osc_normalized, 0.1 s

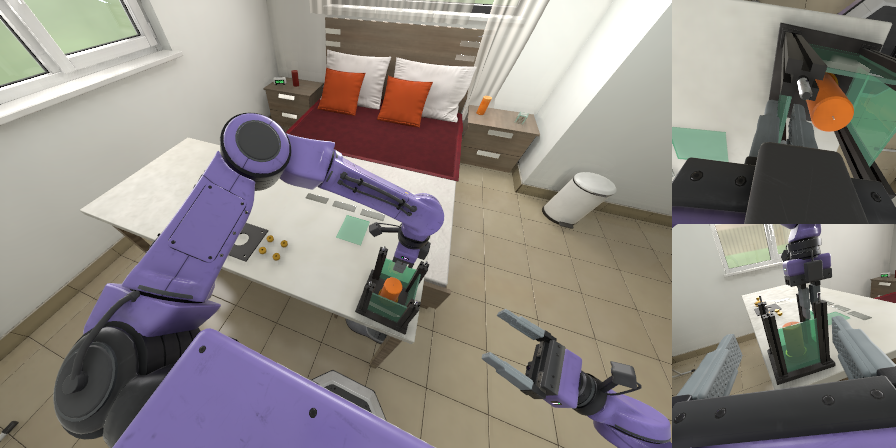R 356 -227 189, 28 96 4, 96 -28 0, 94. L 477 -10 128, -1 0 -100, -100 3 1, 15. Base. Camera 120 30 688, 58 25 -77, 40 -92 0

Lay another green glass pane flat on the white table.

[0.000, 0.000, 0.000, 0.000, 0.000, 0.000, -1.00, 0.000, 0.000, 0.000, 0.000, 0.000, 0.000, 0.69, 0.000, 0.000, 0.000]
